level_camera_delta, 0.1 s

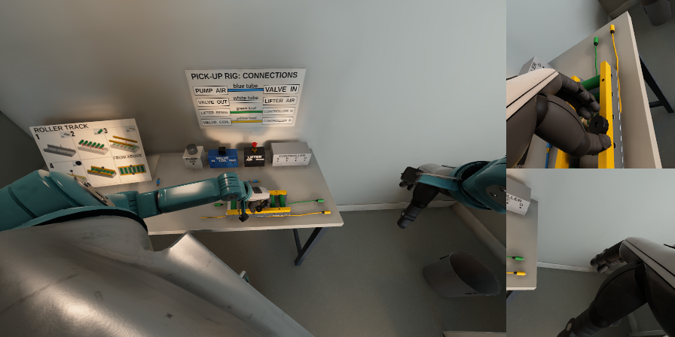R 336 322 200, 0 100 0, 57 0 82, 96, tips 15 -12 123, 21 106 124, 4 106 125. L 24 595 342, -1 100 1, -85 -1 -53, 34, tips 15 -22 125, 24 -71 126, 6 -71 125. Base. Head 35 47. Camera 669, 0 73 68, 100 0 0

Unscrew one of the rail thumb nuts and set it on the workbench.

R500500500 L499499501499550499501t500500500i500500500m500500500 B500500500
